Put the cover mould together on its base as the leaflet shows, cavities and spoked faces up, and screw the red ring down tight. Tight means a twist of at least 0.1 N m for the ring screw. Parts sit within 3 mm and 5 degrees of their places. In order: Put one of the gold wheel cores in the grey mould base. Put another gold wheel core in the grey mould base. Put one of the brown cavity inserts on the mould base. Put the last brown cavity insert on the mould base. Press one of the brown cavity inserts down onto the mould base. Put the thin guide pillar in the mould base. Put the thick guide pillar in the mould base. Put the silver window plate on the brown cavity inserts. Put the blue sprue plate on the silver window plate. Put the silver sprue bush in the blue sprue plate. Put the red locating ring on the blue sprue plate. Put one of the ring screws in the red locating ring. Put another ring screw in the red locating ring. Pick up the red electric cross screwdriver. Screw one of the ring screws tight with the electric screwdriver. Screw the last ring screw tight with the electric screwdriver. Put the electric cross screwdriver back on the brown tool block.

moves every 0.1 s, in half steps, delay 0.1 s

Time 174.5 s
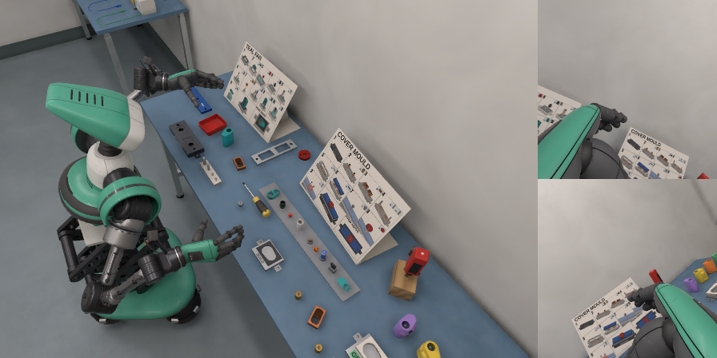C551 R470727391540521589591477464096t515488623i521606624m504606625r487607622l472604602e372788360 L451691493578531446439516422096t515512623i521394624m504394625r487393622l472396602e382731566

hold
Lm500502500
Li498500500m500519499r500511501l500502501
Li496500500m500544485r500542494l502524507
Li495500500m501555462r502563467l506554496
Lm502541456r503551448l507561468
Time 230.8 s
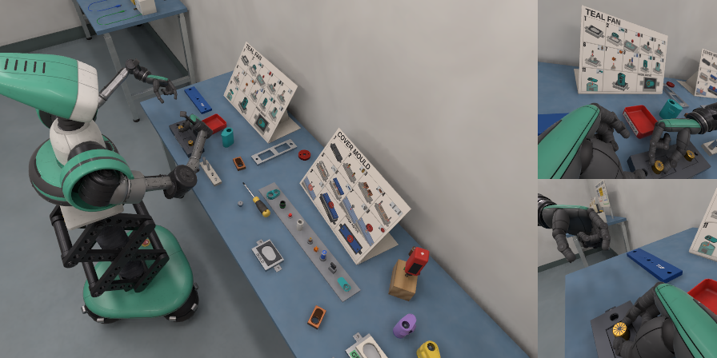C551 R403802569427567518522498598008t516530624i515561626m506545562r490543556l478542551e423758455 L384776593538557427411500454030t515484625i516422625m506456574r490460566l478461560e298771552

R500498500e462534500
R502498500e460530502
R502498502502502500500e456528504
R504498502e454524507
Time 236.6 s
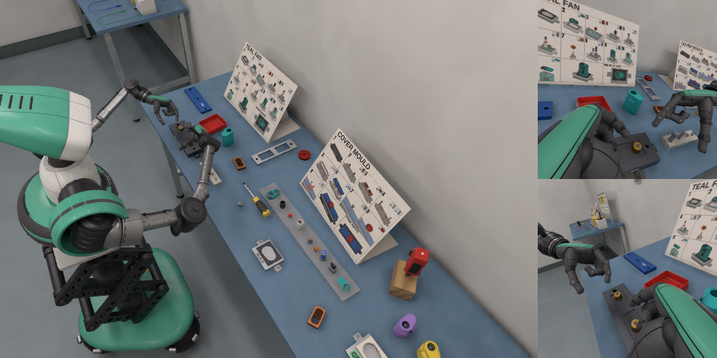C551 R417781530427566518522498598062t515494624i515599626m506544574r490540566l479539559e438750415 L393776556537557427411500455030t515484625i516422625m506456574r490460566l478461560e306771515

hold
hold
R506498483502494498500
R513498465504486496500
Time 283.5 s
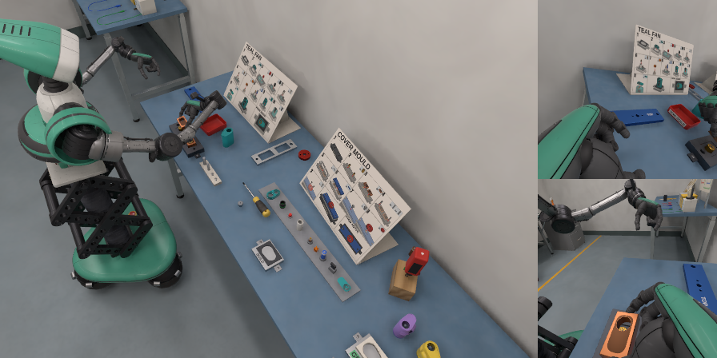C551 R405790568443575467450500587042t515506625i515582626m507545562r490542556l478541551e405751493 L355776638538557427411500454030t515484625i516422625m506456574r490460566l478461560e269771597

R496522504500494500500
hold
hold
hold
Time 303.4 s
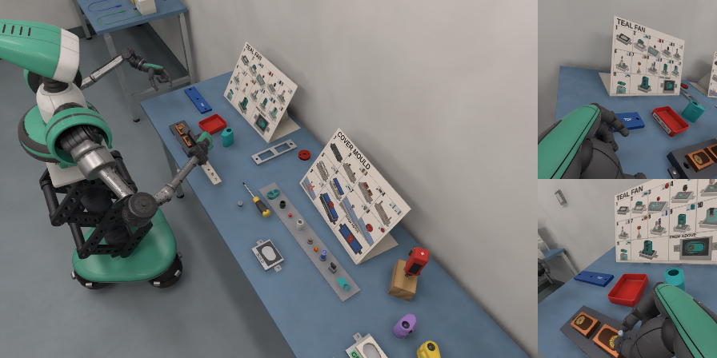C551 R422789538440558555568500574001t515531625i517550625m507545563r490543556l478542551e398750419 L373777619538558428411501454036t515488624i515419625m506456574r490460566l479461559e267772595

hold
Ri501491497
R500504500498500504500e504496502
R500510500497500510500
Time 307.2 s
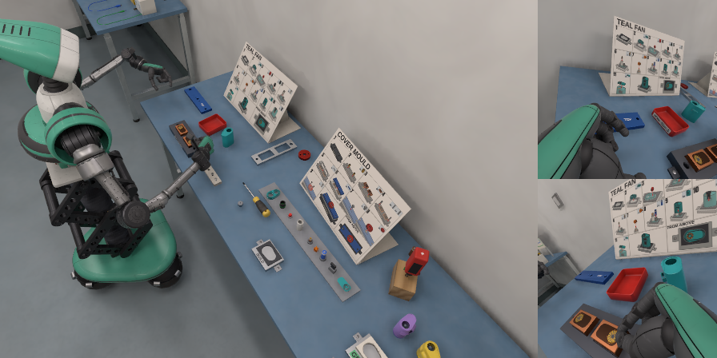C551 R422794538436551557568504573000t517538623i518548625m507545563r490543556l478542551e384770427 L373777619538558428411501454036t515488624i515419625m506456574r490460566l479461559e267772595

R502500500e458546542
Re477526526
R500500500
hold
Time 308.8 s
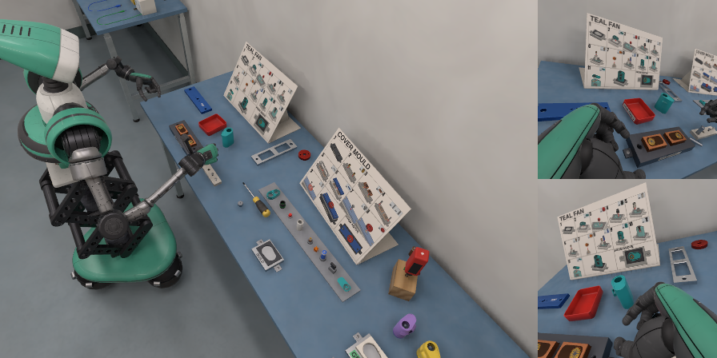C551 R435785521465560572591503541009t515530624i515564625m506544573r490541565l478540558e370771418 L366771589538558428411500454030t515484625i515422625m506456575r490460566l478461560e254773581

R505498491496524496500r500499501l500499501 L499498494
R504498496496518496500
R502500498498514498500
R500500498498508500500
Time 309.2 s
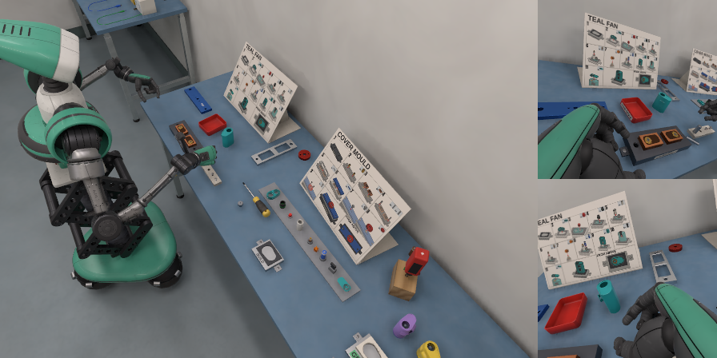C551 R436785519478563575596502527009t515530624i515564625m506544574r490540566l478539560e365772417 L366771588538558427411500454030t515484625i515422625m506456575r490460566l478461560e253773580

hold
hold
hold
B496500500
B483500500
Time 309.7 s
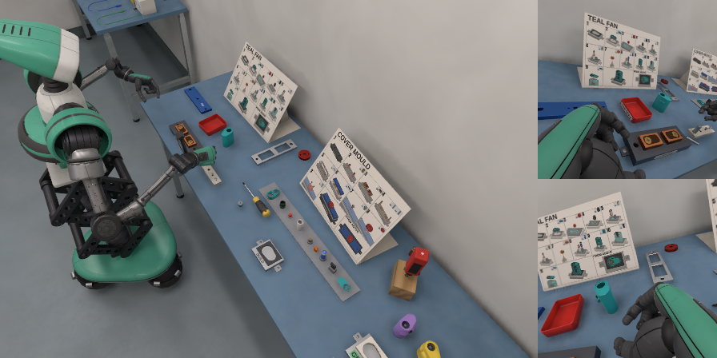C551 R436785519480563575597502525009t515530624i515564625m506544574r490540566l478539560e363773418 L366771588538558427411500454030t515484625i515422625m506456575r490460566l478461560e253773580

B468501500
B457501500
B456501500
B464501500
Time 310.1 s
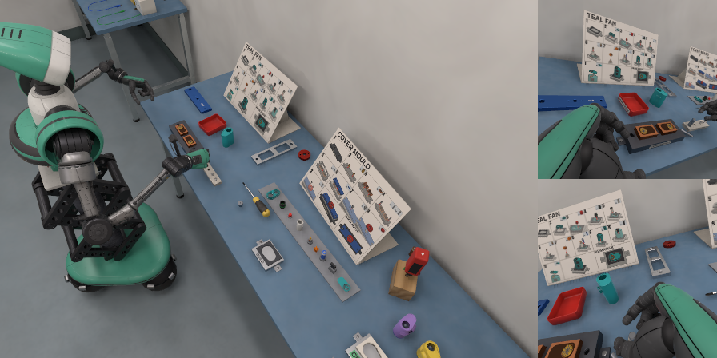C551 R425785512479563575597502525009t515530624i515564625m506544574r490540566l478539560e350773410 L354771581538558427411500454030t515484625i515422625m506456575r490460566l478461560e240773572

B480501500
R511506507
hold
hold
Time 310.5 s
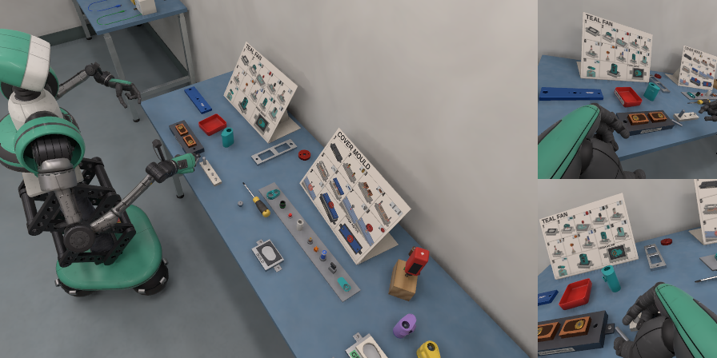C551 R418785508480563575597502525009t515530624i515564625m506544574r490540566l478539560e346773407 L347770577538558428411501454030t515484625i515422625m506456575r490460566l478461560e235773569

hold
hold
hold
hold
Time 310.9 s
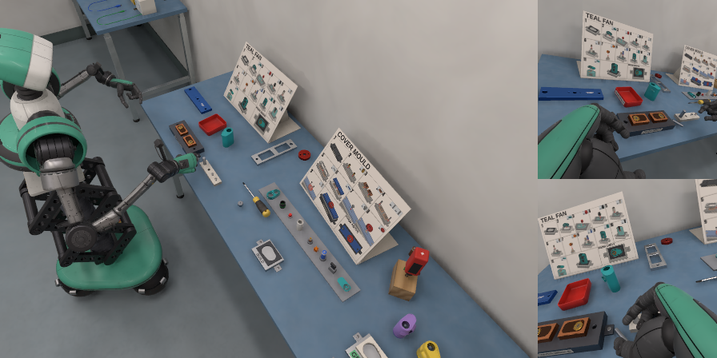C551 R418785508480563575597502525009t515530624i515564625m506544574r490540566l478539560e346773407 L348770577538558427411500454030t515484625i515422625m506456575r490460566l478461560e236773569

R502500502498504500500
R500498500498510500500
R500498500496518498500
R500498502496526498500
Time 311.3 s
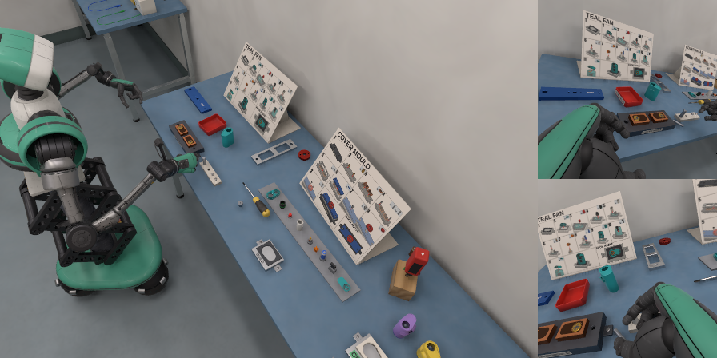C551 R419785509482564575598502522009t515530624i515564625m506544574r490540566l478539560e345774408 L348771577538558427411500454030t515484625i515422625m506456575r490460566l478461560e236773569

R498498502494530499500
R498498502492534499500
R498498500492536499500
R498498500492536499500
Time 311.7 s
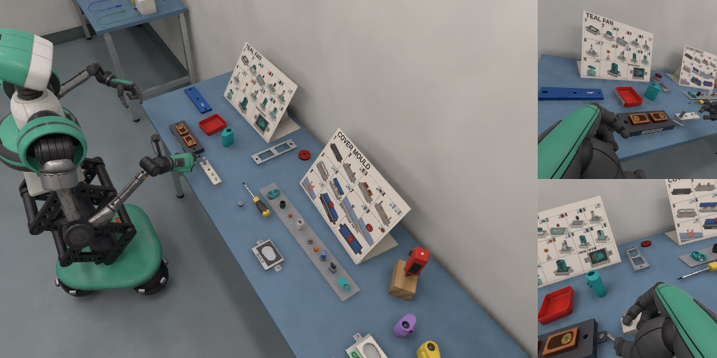C551 R419785509499568573600502499009t515530624i515564625m506544574r490540566l478539560e336781418 L348771577538558427411500454030t515484625i515422625m506456575r490460566l478461560e236773569

R498508500492532499500
R498520502492528501500
R498532502494524501500
R500538502496520500500
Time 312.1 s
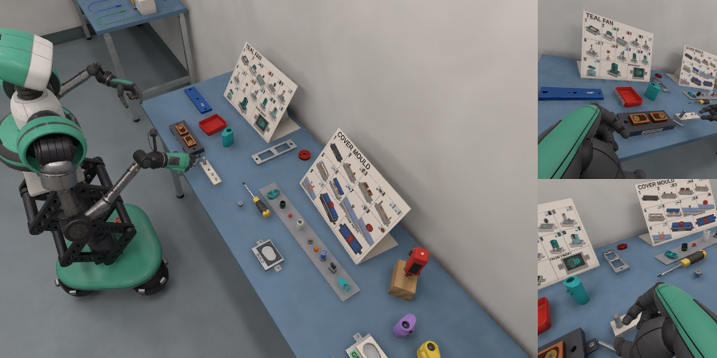C551 R419788509515572568598501478009t515530624i515564625m506544574r490540566l478539560e329785427 L348771577538558427411500454030t515484625i515422625m506456575r490460566l478461560e236773569

R500538502496516500500e479504514
R500532502498510500500e492500501
R500518500498506500500e498498496
Re498500498
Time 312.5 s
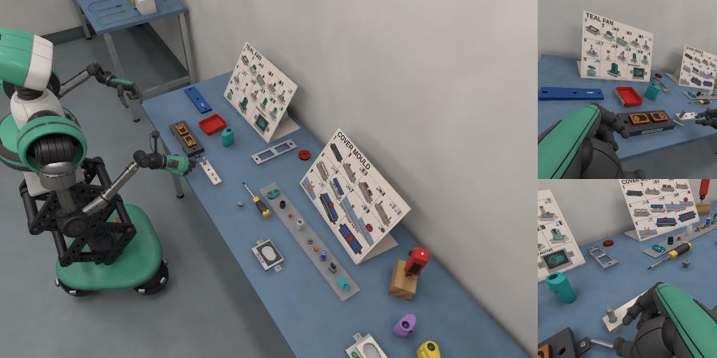C551 R419795509521573565595500469009t515530624i515564625m506544574r490540566l478539560e326785429 L348771577538558427411500454030t515484625i515422625m506456575r490460566l478461560e236773569

R500500500
hold
hold
R501518510500498500500
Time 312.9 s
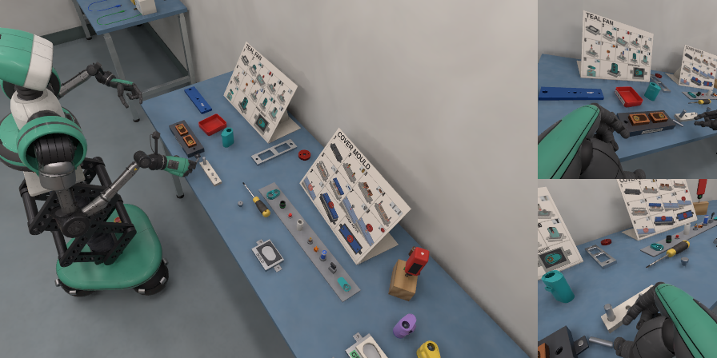C551 R419796509522573564595500468009t515530624i515564625m506544574r490540566l478539560e326785429 L348771577538558427411500454030t515484625i515422625m506456575r490460566l478461560e236773569

R502536522
R503546532500496500500e513504507
R505542534e519502504
R507534525e518502502
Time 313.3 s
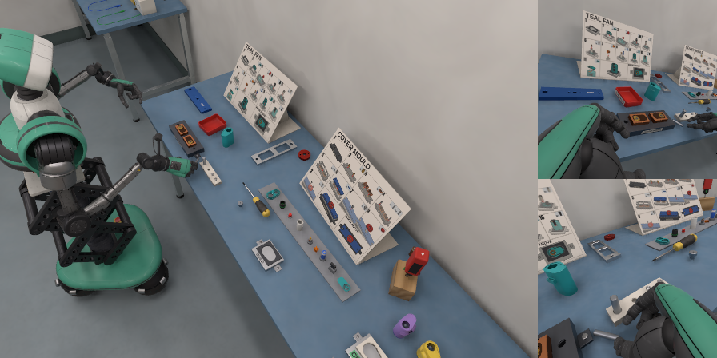C551 R420804514520573565595500470009t515530624i515564625m506544574r490540566l478539560e328786430 L348771577538558427411500454030t515484625i515422625m506456575r490460566l478461560e236773569

R504522520e514500503
R501512510e510502499
Re504500500
hold
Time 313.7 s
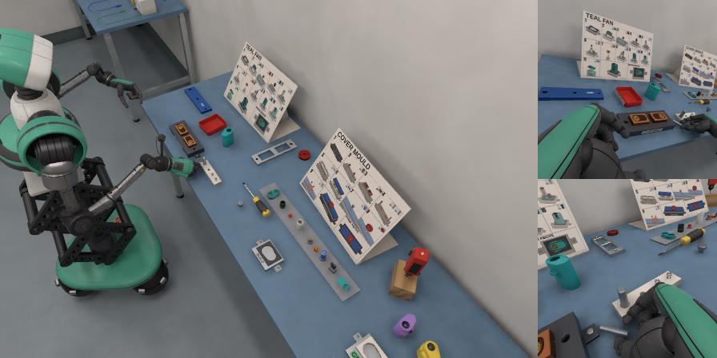C551 R420807517520573565595500470009t515530624i515564625m506544574r490540566l478539560e330786431 L348771577538558427411500454030t515484625i515422625m506456575r490460566l478461560e236773569

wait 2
R500500500
hold
R500502500502498500500
R500504500
hold
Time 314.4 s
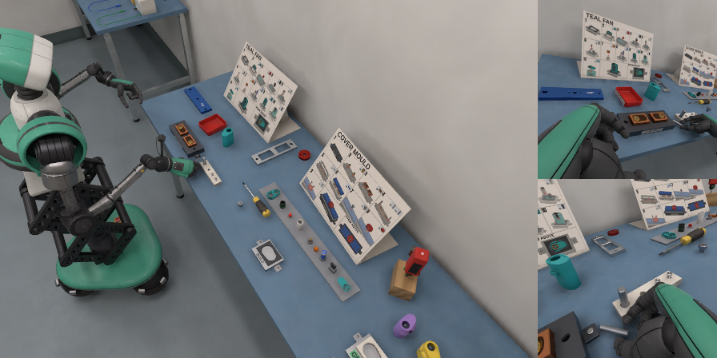C551 R420807517520573566596500471009t515530624i515564625m506544574r490540566l478539560e330786431 L348771577538558427411500454030t515484625i515422625m506456575r490460566l478461560e236773569

R500504500
R502506500
R500500500
hold
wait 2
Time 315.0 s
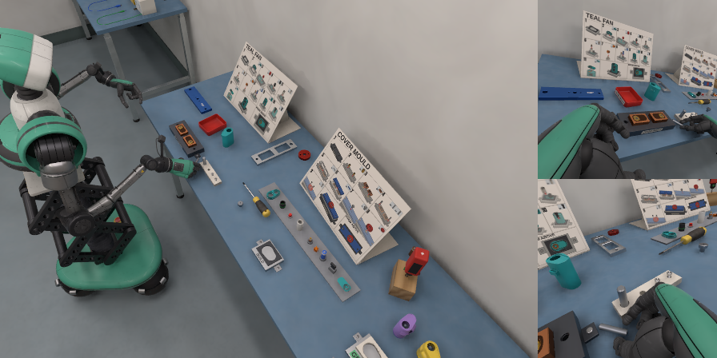C551 R420808517520573566596500471009t516530624i515564625m506544574r490540566l478539560e330786430 L348771577538558427411500454030t515484625i515422625m506456575r490460566l478461560e236773569

Rt499499500
hold
Rt499502500i500498500
Rt499504500i500496500
hold
Rt500505500i501495500
Rt499505500i500496500
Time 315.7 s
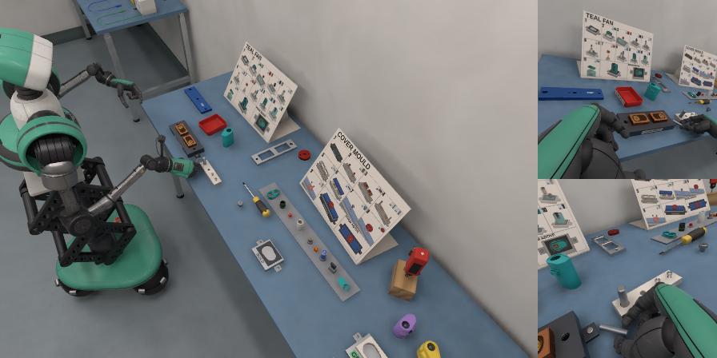C551 R420807517520573566596500471005t516532624i516560625m506544574r490540566l478539560e330786430 L348771577538558427411500454030t515484625i515422625m506456575r490460566l478461560e236773569

Rt499505500i500496500
Rt499506500i500495500
Rt499506500i500501500
R500500500t499503499i500498499
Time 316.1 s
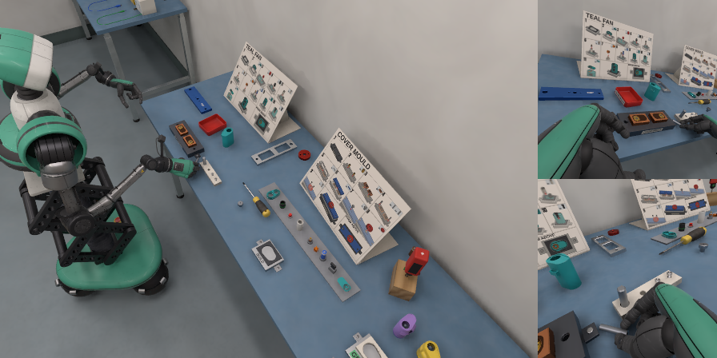C551 R420807517520573566596500471000t516536625i516557626m506544574r490540566l478539560e330786430 L348771577538558427411500454030t515484625i515422625m506456575r490460566l478461560e236773569

Rt500506497i501493497m500500499r500500499l501501499
Rt500510496i502487496m500500497r500500497l501501498
Rt500511496l501500497
Rt500507498i501493498m500500497r500500497l501500497
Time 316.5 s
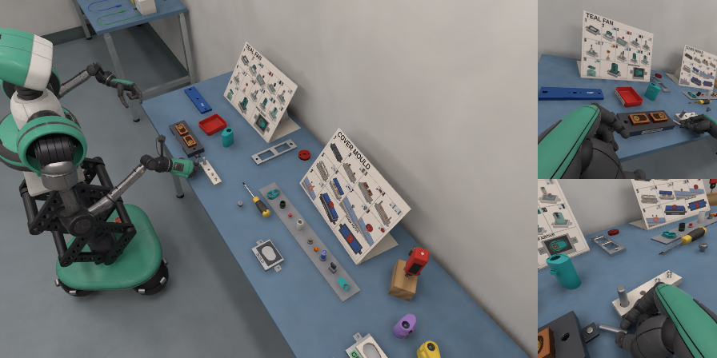C551 R420807517520573566596500471000t516538624i516556625m506544573r490540565l479539559e330786430 L348771577538558427411500454030t515484625i515422625m506456575r490460566l478461560e236773569

Rt500509497i501493497m500500497r500500497
Rt500510497i501492497m500500497r500500497l500500498
Rm500500497r500500497l500500498
Ri501491497m500500497r500500497l500500498
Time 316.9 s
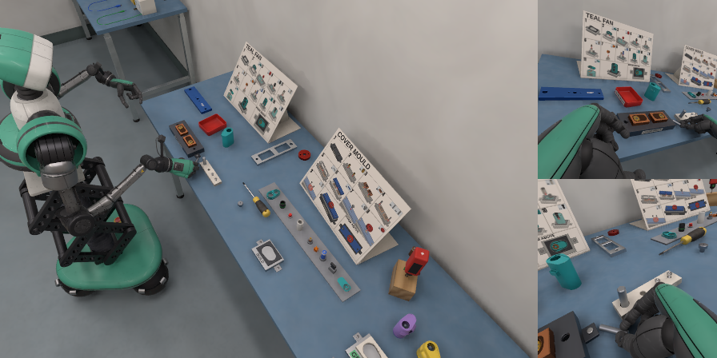C551 R420807517520573566596500471000t516538624i516555625m506544569r490540561l479539555e330786430 L348771577538558427411500454030t515484625i515422625m506456575r490460566l478461560e236773569

Rt500511496i502489496m500500497l500501498
R500500500t500512496i502488496m500500497r500501498l500501498
R500496500m500500497
R500494500m500500497l500501499
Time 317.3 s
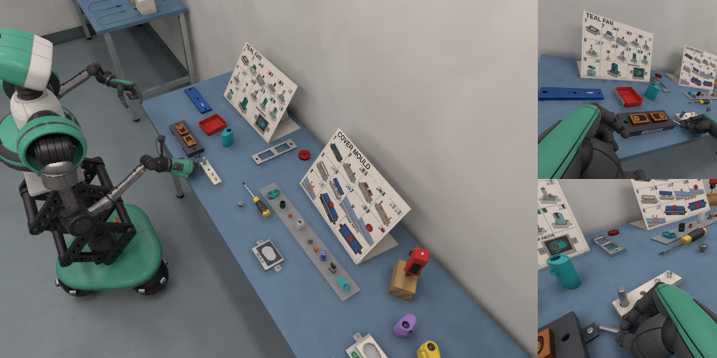C551 R420807517520573566596500471000t516539624i516554625m506544566r490540558l479540553e330786430 L348771577538558427411500454030t515484625i515422625m506456575r490460566l478461560e236773569

R500492500t500509497i502492497m500501498r499501499l500501499
R502490500t500505498i501496498m500501500r499502500l500501500
R502488500m500500502l500500501
R500490500i500495498m500499501
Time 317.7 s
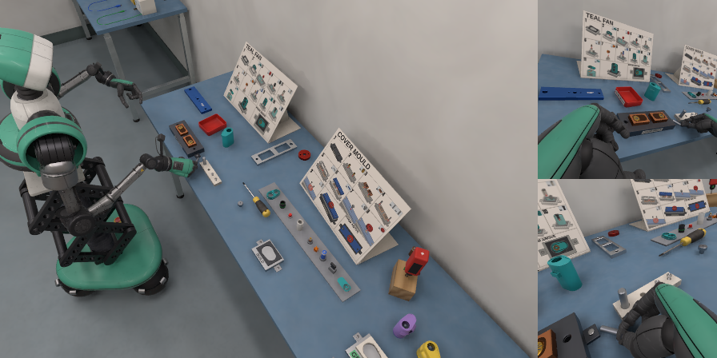C551 R420805517520573566596500471000t516541624i517552625m506545564r490542557l478541552e330786430 L348771577538558427411500454030t515484625i515422625m506456575r490460566l478461560e236773569

Rt500507498i501494498l501500500
R500502500i501493498m500500499r500500499l500500499
Rm500501499l500501499
Rm500501499r500501498
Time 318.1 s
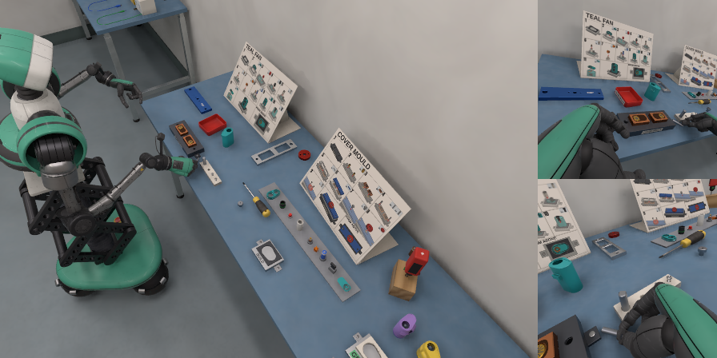C551 R420805517520573566596500471000t516542624i517552625m506544564r490542557l478541552e330786430 L348771577538558427411500454030t515484625i515422625m506456575r490460566l478461560e236773569

Rt500507497m500500499l500500499
Rt500508497i501493497m500500499
R500494500498500500500t500509497i501491497
R500480498494500503500t501511496i502490496
R500466496488500503500
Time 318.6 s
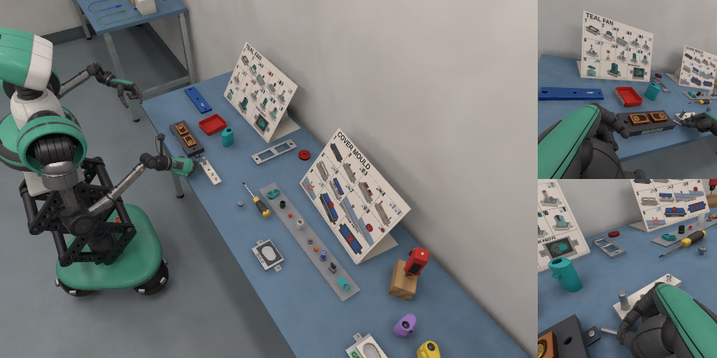C551 R420805517520573565596500471000t516542623i517552625m506545563r490543556l478542551e331786431 L348771577538558427411500454030t515484625i515422625m506456575r490460566l478461560e236773569

R499462492480500506500i502489495
R497464490473500509500i501490496
R497468490471500509500
R497472492471500509500
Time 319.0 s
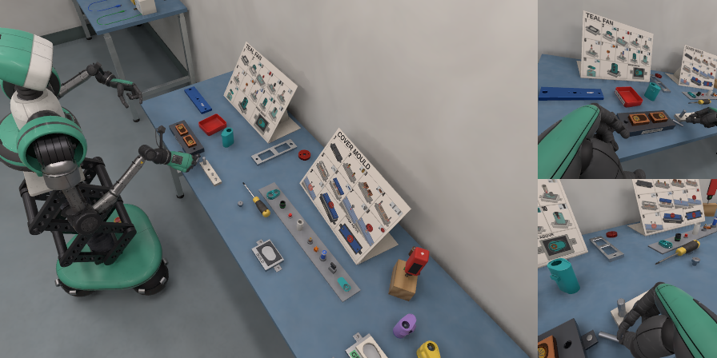C551 R420797515516583554596500470000t516542624i517552625m506545563r490543556l478542551e338787435 L348771577538558427411500454030t515484625i515422625m506456575r490460566l478461560e236773569

R497478492475500507500
R499482494479500506500
R499486494484500506500
R500490496488500503500
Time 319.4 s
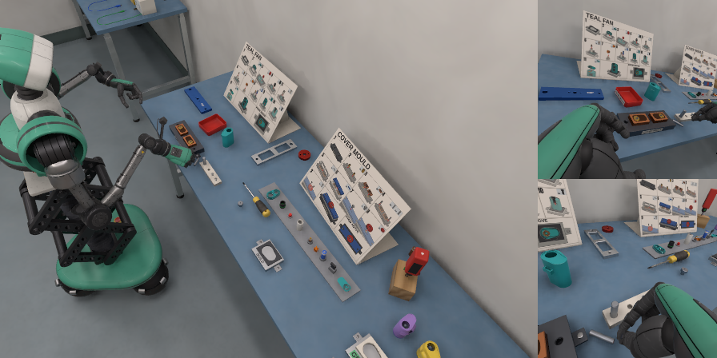C551 R420794513513591540595500470000t516542623i517552625m506545563r490543556l478542551e344787438 L348771577538558427411500454030t515484625i515422625m506456575r490460566l478461560e236773569

hold
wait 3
Rt500507498i501495498
Rt499492502i499512503m500500502r500499501
Rt499470504i497531504m500501504r500500503l501500501
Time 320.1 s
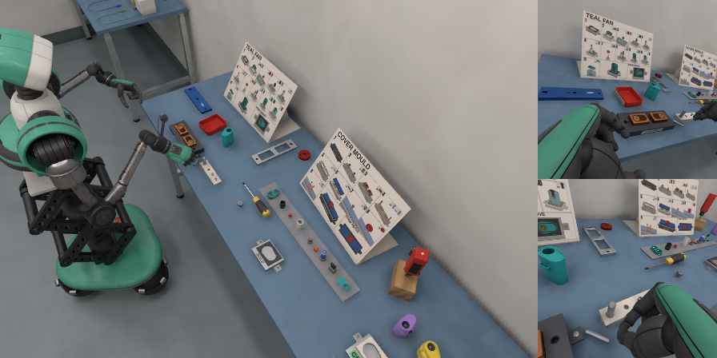C551 R420793512511593536595500470000t516542624i517552625m506545563r490543556l478542551e346787440 L348771577538558427411500454030t515484625i515422625m506456575r490460566l478461560e236773569

Rt498456502i497546500m500499508r500499505l501499503
Rt500456498i499534498m500498509r500498508l500499505
Rt501472495i501519497l501498507
Ri501511497m500500504r500499504
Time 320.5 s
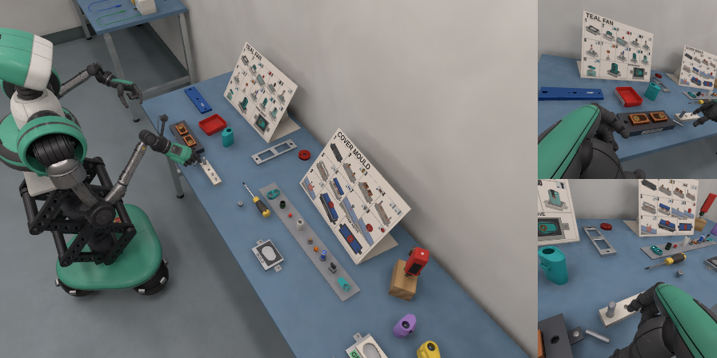C551 R420793512511593536595500470058t514497625i514597626m506544572r490541563l478540555e346787440 L348771577538558427411500454030t515484625i515422625m506456575r490460566l478461560e236773569

Rr500500502l501499503
hold
Rt500499500l500500501
Rr500499501
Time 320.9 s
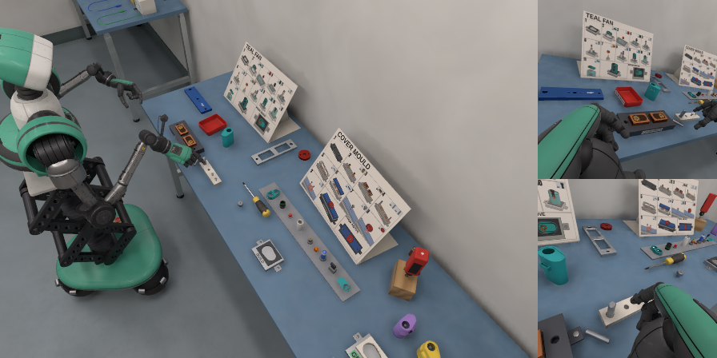C551 R420793512511593536595500470072t515488623i515606624m506544575r490540566l479539560e346787440 L348771577538558427411500454030t515484625i515422625m506456575r490460566l478461560e236773569

hold
Rt500508502i500497501
Rt500514502i500492502
Rt500515500i500489502
Rt500511496i500488500
Rt500509490i500489494
